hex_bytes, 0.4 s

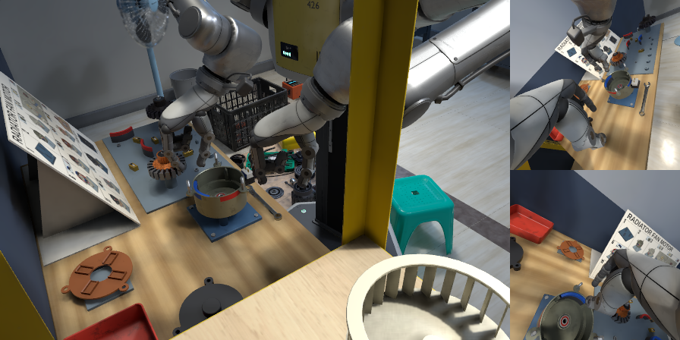R -159 419 654, -2 100 -2, -97 -3 -26, 11, tips 15 31 134, 16 70 135, 7 47 80, -11 44 71. L 11 387 539, 0 100 0, 98 0 -19, 31, tips 13 -18 134, 16 -83 135, 7 -47 80, -11 -44 71. Base. Camera 553, -5 56 82, 100 8 0

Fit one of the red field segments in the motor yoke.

6C98607BE8417CB732E37800800800800800800800800800800800800800800800800800800B46800800800800800800800800800800800800800800800
